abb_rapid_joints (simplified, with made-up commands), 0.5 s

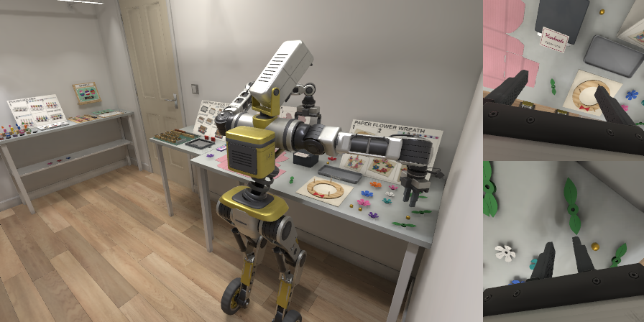R joints 29 94 -51 94 -88 68 -130, 324 -538 44, 0 0 -100, -76 -66 0, 30. L joints 112 10 -98 80 112 -90 72, 449 -6 252, 0 0 -100, 6 -100 0, 110. Torso joints 394. Base. Camera -829 -557 672, 72 57 -40, 61 -79 -4
T_ROB_R: MoveAbsJ [28.9,94.3,-50.8,94.0,-87.7,68.1,-130.2], v10, fine, tool0;
T_ROB_R: g_MoveTo 30.1;
T_ROB_L: MoveAbsJ [111.7,10.2,-98.2,80.4,111.8,-89.7,72.2], v10, fine, tool0;
T_ROB_L: g_MoveTo 110.0;
Set_torso [394.5];
Set_base [0.0,0.0,0.0];

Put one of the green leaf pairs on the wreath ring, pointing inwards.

T_ROB_R: MoveAbsJ [25.2,101.9,-56.7,102.9,-108.6,47.6,-111.7], v100, fine, tool0;
